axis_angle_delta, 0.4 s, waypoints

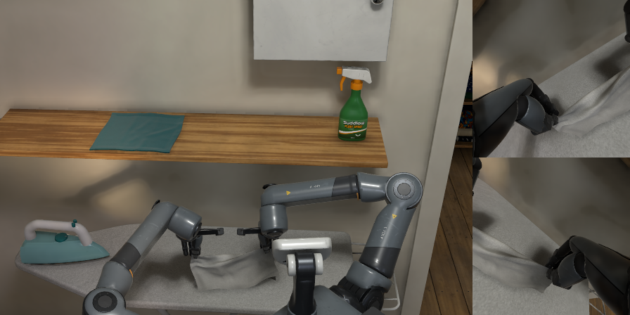R 421 -229 1018, 1 0 -100, 76 -65 1, 0, tips 15 46 121, 24 56 126, 6 59 124, -13 51 121. L 547 -64 1019, -1 0 -100, -83 56 0, 0, tips 16 -38 123, 24 -49 124, 6 -47 125, -13 -48 121. Camera -562 665 2200, 65 -53 -54, -64 -77 -2

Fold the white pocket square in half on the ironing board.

right position: 3.6 -3.0 -4.2; rotation: 0.74 0.57 -0.34 0.1; thumb: 0.5 2.1 -1.0; index: -0.2 -1.9 -0.8; middle: 0.0 -0.8 -0.4; ring: 0.0 0.0 0.0
left position: 3.7 -3.0 -4.2; rotation: -0.26 -0.58 0.77 0.3; thumb: 0.4 -2.7 -1.2; index: -0.1 1.7 -0.7; middle: 0.0 0.8 -0.5; ring: 0.0 0.0 0.0
